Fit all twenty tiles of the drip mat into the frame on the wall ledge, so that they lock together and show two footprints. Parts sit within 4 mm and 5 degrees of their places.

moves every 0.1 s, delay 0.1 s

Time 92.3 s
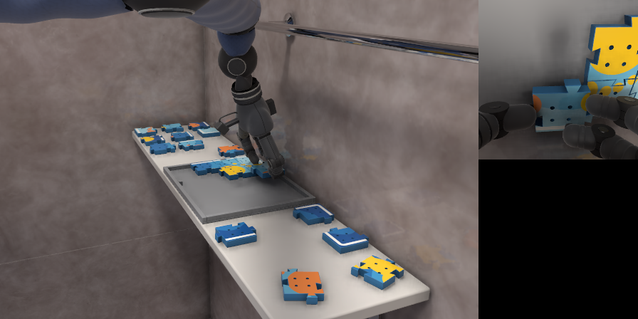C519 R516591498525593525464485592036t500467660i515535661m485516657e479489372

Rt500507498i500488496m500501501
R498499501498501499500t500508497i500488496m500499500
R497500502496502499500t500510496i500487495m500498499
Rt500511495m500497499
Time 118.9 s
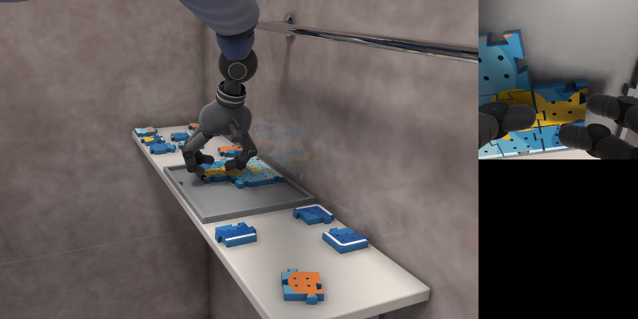C519 R486593500480594529405488472036t500467659i515538665m485512656e478481373

R499492501t500495502i500504507m500523507
R499492500t500498502i500501501
R499493500i500497495m500510504
R499494501i500496492
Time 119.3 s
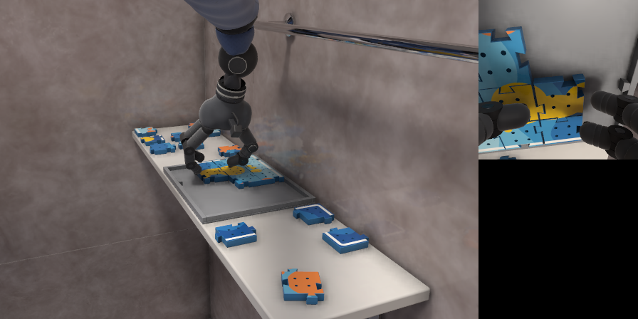C519 R486590500480594529405488472054t500461661i515542672m485534663e478480373

Ri500496493m500502501
Ri500497495
hold
hold
R495493500500499500500t500500501
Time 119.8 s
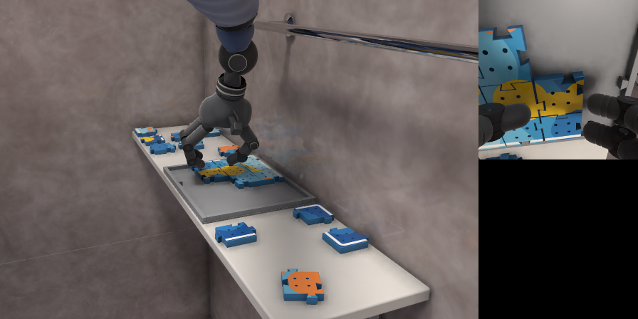C519 R486589500480594529405488472052t500462662i515537664m485536664e478479373

R488489501499496499500
R478491510497487498500
R470496521494478497500
R470500531492472495500
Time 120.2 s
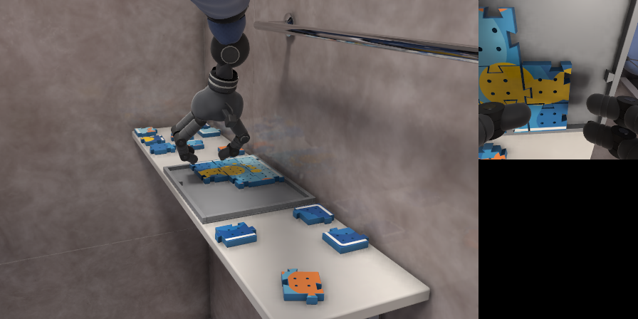C519 R480587503478595524409489460052t500462663i515537663m485536664e479476376

R473500536492469494500
R476500539493467493500
R478499540494466492500
R477500541495466491500
